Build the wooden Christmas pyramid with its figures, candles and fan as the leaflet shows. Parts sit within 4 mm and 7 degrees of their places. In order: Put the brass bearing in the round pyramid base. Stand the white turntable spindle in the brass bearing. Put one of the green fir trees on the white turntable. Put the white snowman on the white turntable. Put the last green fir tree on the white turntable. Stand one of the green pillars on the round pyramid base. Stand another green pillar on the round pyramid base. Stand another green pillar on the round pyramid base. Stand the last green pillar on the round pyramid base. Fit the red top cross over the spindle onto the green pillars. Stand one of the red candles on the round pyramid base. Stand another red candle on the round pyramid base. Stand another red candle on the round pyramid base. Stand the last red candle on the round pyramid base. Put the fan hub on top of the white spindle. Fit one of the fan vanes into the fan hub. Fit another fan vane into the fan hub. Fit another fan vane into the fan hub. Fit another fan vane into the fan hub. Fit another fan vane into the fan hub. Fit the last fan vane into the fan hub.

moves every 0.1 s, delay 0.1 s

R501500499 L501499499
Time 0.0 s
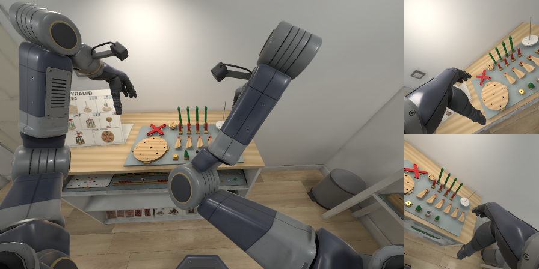C541 R530561341500600500501500600096t515488623i521606624m504606625r487607622l472604602e496570289 L435556357500600500499500400096t515512623i521394624m504394625r487393622l472396602e402568301

R501497499 L501496499
R501489499e500490501 L502489499e501491500
R502481498e500482500 L502482498e500483500
R502477498e500479500 L501477498e500479500
R501478498e500479500 L501477498e500479500
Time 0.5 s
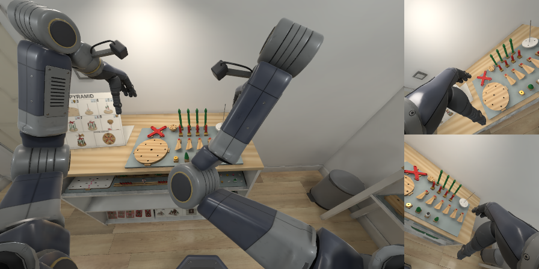C542 R532565336500600500501500600096t515488623i521606624m504606625r487607622l472604602e497575284 L437560352500600500499500400096t515512623i521394624m504394625r487393622l472396602e404573296

R501481499e500482500 L501481499e500481500
R501489499e500489500 L501488499e500488499
hold
hold
hold
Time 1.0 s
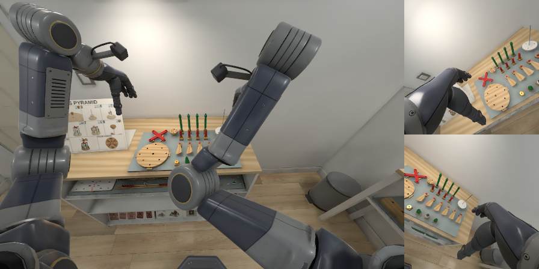C542 R530560341500600500501500600096t515488623i521606624m504606625r487607622l472604602e496569289 L435555357500600500499500400096t515512623i521394624m504394625r487393622l472396602e402566301

hold
hold
B501502500
B506510500
B514521500
B521532501
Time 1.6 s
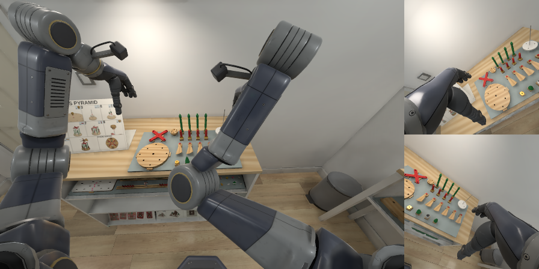C542 R530560342500600500501500600096t515488623i521606624m504606625r487607622l472604602e494569290 L434554357500600500499500400096t515512623i521394624m504394625r487393622l472396602e400566302

B526540501
B530546501
B533550501
B532550501
B530546501
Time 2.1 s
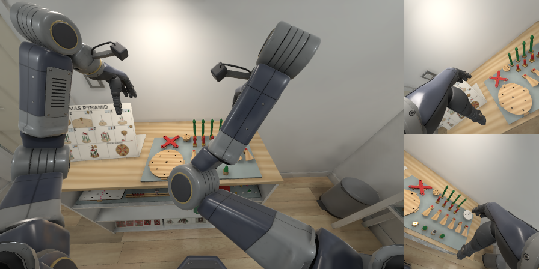C542 R525568344500600499501500600096t515488623i521606624m504606625r487607622l472604602e491577292 L430562360500600500499500400096t515512623i521394624m504394625r487393622l472396602e397574304

B526540501
B521533501
L505498497 B515523500
B508511500
hold
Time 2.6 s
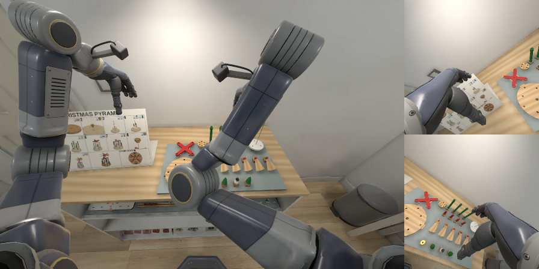C542 R531562340501600500501500600096t515488623i521606624m504606625r487607622l472604602e497571288 L436557356501600500499500400096t515512623i521394624m504394625r487393622l472396602e403568300

hold
hold
hold
hold
hold
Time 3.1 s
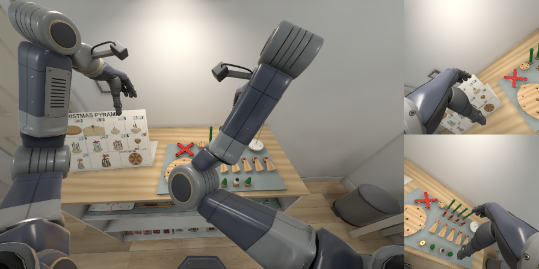C541 R531562340500600500501500600096t515488623i521606624m504606625r487607622l472604602e496571288 L436556356500600500499500400096t515512623i521394624m504394625r487393622l472396602e402568301

hold
hold
hold
hold
hold
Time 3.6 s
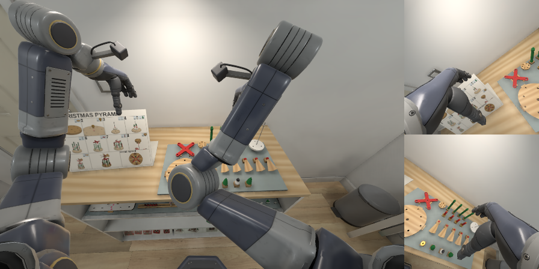C542 R530563341500600500501500600096t515488623i521606624m504606625r487607622l472604602e495571289 L434557356500600500499500400096t515512623i521394624m504394625r487393622l472396602e401569301

R501497502502500500500
R504492505504500500500e506501506
R508487508506501500500e510501511
R511484512508501500500e513501514
R512479515510501499500e516501517
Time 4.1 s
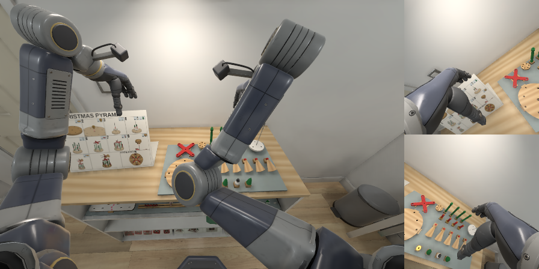C542 R531559344501600507502493600096t515488623i521606624m504606625r487607622l472604602e499572293 L434558356500600500499500400096t515512623i521394624m504394625r487393622l472396602e401570301

R513474516512501498500e520501519 L501499499
R514470517514500498500e524502521
R515467518515500498500e529501522
R516466518515500497500e534502522
R516466517516499495500e538503522
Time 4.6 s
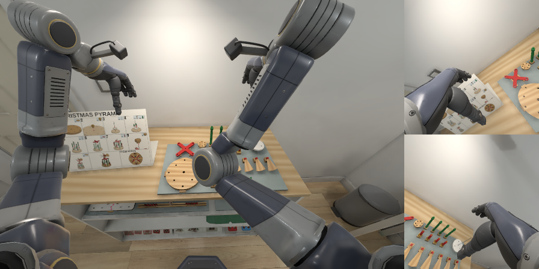C542 R538544354505596529502471596096t515488623i521606624m504606625r487607622l472604602e510571302 L434556356500600500499500400096t515512623i521394624m504394625r487393622l472396602e401568301

R514467516515498494500e542503521
R513469515513497494500e547501519
R512473514511496494500e550501516
R511480514509495493500e553502513
R510487513506495493500e556502509
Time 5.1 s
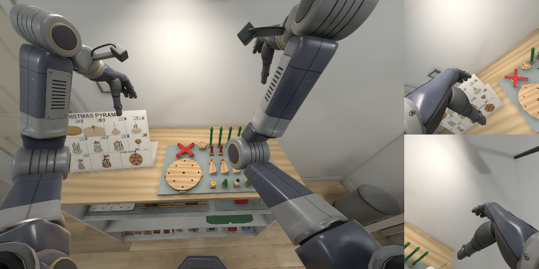C542 R546526366515583553491447584096t515488623i521606624m504606625r487607622l472604602e540572314 L434558356500600500499500400096t515512623i521394624m504394625r487393622l472396602e401570300

R510495513503495494500e558501504
R512504513500495495500e559501498
R515514512497495496500e559501493
R518522511494495498500e558501488
R521529509491496500500e556500483
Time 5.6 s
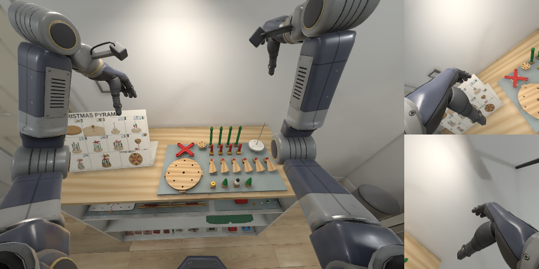C542 R551526373519581556479448583096t515488623i521606624m504606625r487607622l472604602e566571314 L434557356500600500499500400096t515512623i521394624m504394625r487393622l472396602e401569300

R525533506488498502500e553499479
R528538502487499504500e549500476
R530540498486501506500e545500473
R532540495486502508500e541499471
R532538492486503510500e536499470
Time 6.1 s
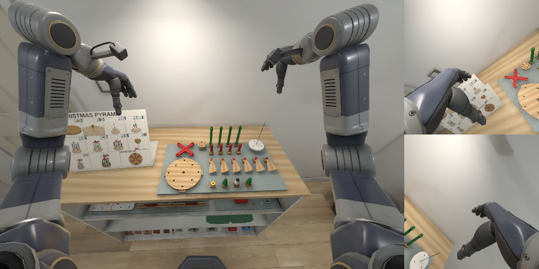C542 R566548375513593534479469593096t515488623i521606624m504606625r487607622l472604602e599570298 L434557356500600500499500400096t515512623i521394624m504394625r487393622l472396602e400569300

R531536489487504511500e531498471
R529532487488505510500e527498472
R527529486489506510500e522498474
R524524486490506510500e518498476
R521521486491506509500e514498479
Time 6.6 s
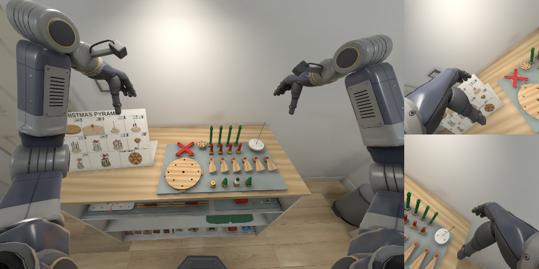C542 R584568369496599510492489599096t515488623i521606624m504606625r487607622l472604602e616570282 L436557356500600500499500400096t515512623i521394624m504394625r487393622l472396602e403569300

R517517487493505508500e511499483
R512512490495504507500e508499486
R509508492497503505500
R505504495498502502500e503499495
hold
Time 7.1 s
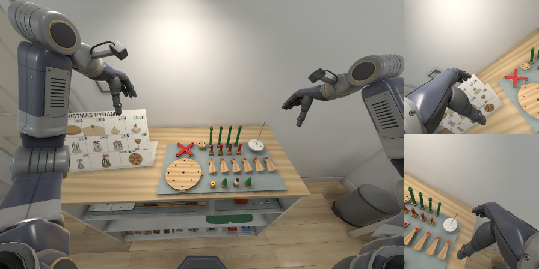C542 R589575363483599501501500600096t515488623i521606624m504606625r487607622l472604602e618569275 L434557356500600500499500400096t515512623i521394624m504394625r487393622l472396602e400569301

R500499499500500500500
hold
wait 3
R499499498
R498498498
hold
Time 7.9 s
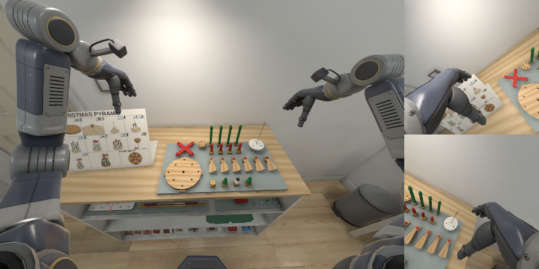C542 R592576363483599500501500600096t515488623i521606624m504606625r487607622l472604602e621569275 L436557356500600500499500400096t515512623i521394624m504394625r487393622l472396602e403569300

hold
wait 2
Li501500500r500505501
Lm501500500r500528499l501515506
Li502500500m502500500r501560478l505546502
Lr502559452l507563477
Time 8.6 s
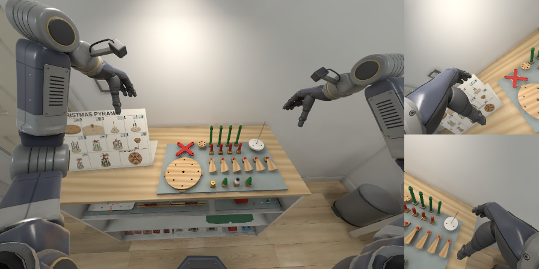C542 R592575363483599500501500600096t515488623i521606624m504606625r487607622l472604602e621569275 L436557356500600500499500400096t515512623i522395624m504394625r487402623l472399604e403569300

Lr504534448l506547454
Ll503519458
Ll500500480
Lr500499497l501500496
L502501498t500499500i501501500m500501500r500500499l501500498e498500499
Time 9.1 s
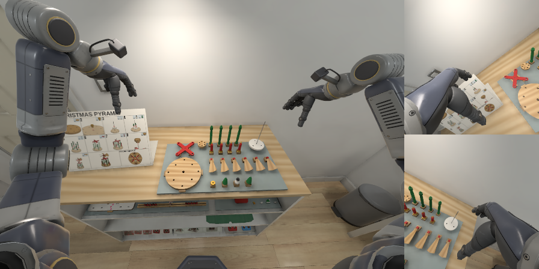C542 R592575363483599500501500600096t515488623i521606624m504606625r487607622l472604602e621569275 L436557356500600500499500400096t515512623i523394624m506394625r490460568l478462563e403569300

L508507495500502500500r500500499e495501496
L516513492500504500500i500503501l500499497e493502493
L525520490500506500500t500497501m500503500l500500499e489502490
L530527488500507500500t500495501i500505501m500505500l500500499e487502488
L531528487500507500500m500505500e487499488
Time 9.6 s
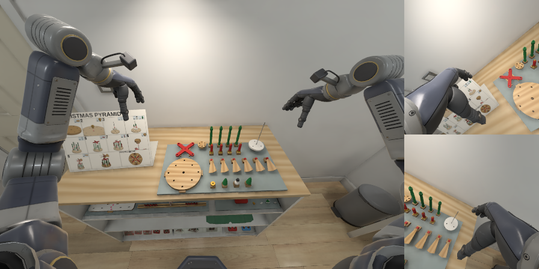C542 R589575362483599500502500600096t515488623i521606624m504606625r487607622l472604602e618569274 L443565353499600500492500400096t515510624i524397625m506396625r490460566l479461560e395569296

L531527487500507499500t500491502i500504501m500502501r500500499e490498491
L530527486500507499500t500498500i500501500m500502500r500499500
L530525486500507499500t500495500i500504500m500505500r500500501
L531525487500508499500t500498499i500503499m500504499r500500501e508514505
L532526487500508500500t500496500i500503500m500505500
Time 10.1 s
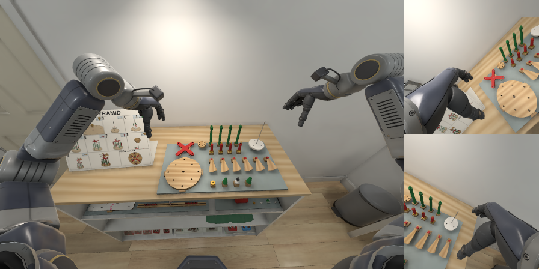C542 R590574361483599500502500600096t515488623i521606624m504606625r487607622l472604602e618568273 L459577345500600500480500402086t515503625i524403626m506401625r490459566l479461560e395571294

L532526486500507500500t500497500i500504500m500505500
L532527485500507499500t500492500r500500499
L531527486500507500500t500499500i500500499m500501500
L531527487500507500500t500496500i500504500m501505500
L530526487500507500500t500497500i500504500e512512505
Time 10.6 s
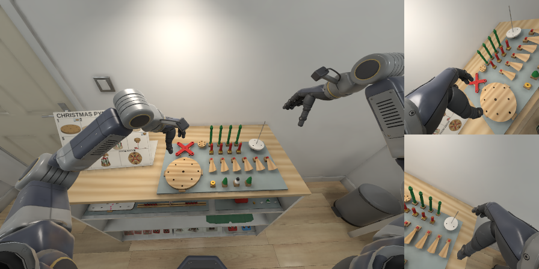C542 R590574361483599500502500600096t515488623i521606624m504606625r487607622l472604602e618568273 L477593338500600500466499406073t515495624i524408626m506408625r490460566l479461560e401579297

L530526487500507500500t500496500i500506500m500505500
L531526486501507499500t500496500i500505500m500505500
L531527486501507499500t500496500i500505500m500505500
L530526487500507500500t500496500i500505500m500505500
L530525488500507500500t500496500i500505500m500505500e517509506
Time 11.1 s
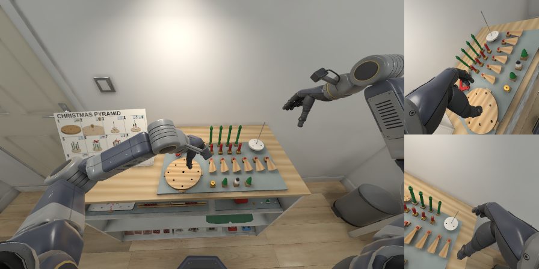C542 R590575361483599500502500600096t515488623i521606624m504606625r487607622l472604602e618568273 L495608331500600500453500412061t515491625i524415625m506415625r490460566l479461560e410588300

L531525487500508499500t500496500i500505500m500505500
L528524487500507499500t500496500i500505500m500505500
L522519489500505500500t500496500
L514512493500503500500t500496500
L506505497t500499500
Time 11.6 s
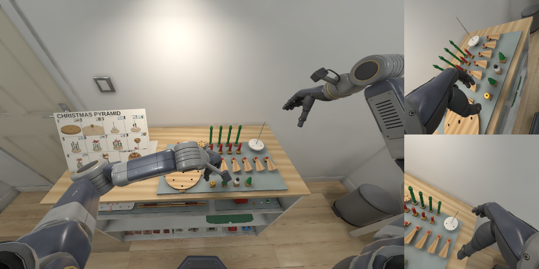C542 R592576363483599500501500600096t515488623i521606624m504606625r487607622l472604602e620569275 L513623326499600499443499418048t515485624i524423625m506423625r490460566l479461560e422594304

Lt500499500
hold
hold
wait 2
L498499498
hold
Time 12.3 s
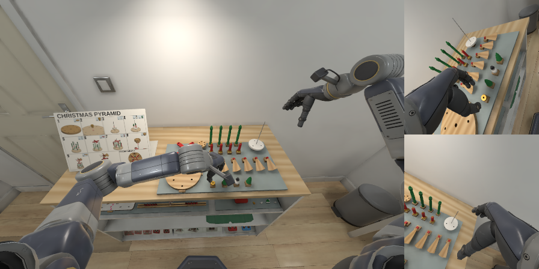C542 R590575361483599500502500600096t515488623i521606624m504606625r487607622l472604602e618568273 L512623324500600499441499419045t515483625i524423625m506423625r490460566l479461560e421594303

hold
hold
L499504500t500499500i500501500m500501500
L499510501i500501500
L499516501t500495500i500502500m500503500e496506496
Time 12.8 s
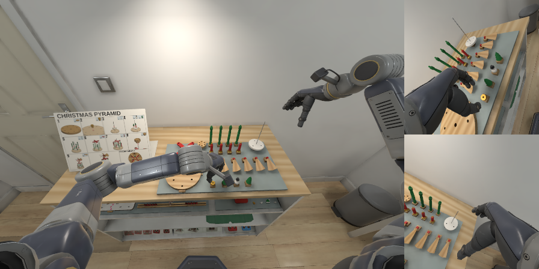C542 R590575361483598500502500600096t515488623i521606624m504606625r487607622l472604602e618568273 L512625324500600499441499419044t515483625i524424625m506424625r490460566l479461560e421594303

L498520500t500497500i500503500
L497521500501500499500t500493499i500504499m500503499
L498521500t500499500i500502500m500501500
L499517500
L499513500t500501500i500499500
